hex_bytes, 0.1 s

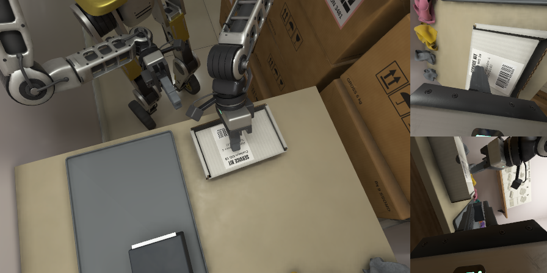R -70 550 249, 50 0 -87, 0 -100 0, 22. L 77 548 134, 16 82 -55, -23 57 79, 0. Base. Camera 642, 1 96 27, 100 -1 0

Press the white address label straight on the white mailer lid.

800800800800800800CC37FB83B82A800800800FFF800800800
